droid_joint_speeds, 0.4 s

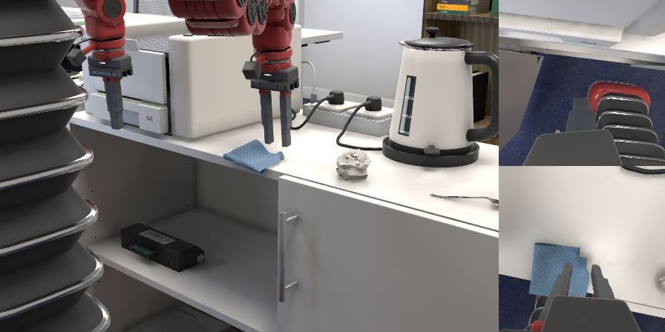R joints -26 3 1 25 -1 -35 18, 474 -8 843, 11 1 -99, 14 -99 0, 27. L joints 22 -6 31 32 55 -29 22, 336 301 848, 9 2 -100, 21 -98 0, 0. Torso joints 869. Camera -491 -834 1180, 70 65 -29, 68 -73 0

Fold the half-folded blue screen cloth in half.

[0.00, 0.02, 0.00, -0.06, -0.01, 0.07, 0.00, 0.82, 0.00, 0.00, 0.00, 0.00, 0.00, 0.00, 0.00, 1.00, 0.000]
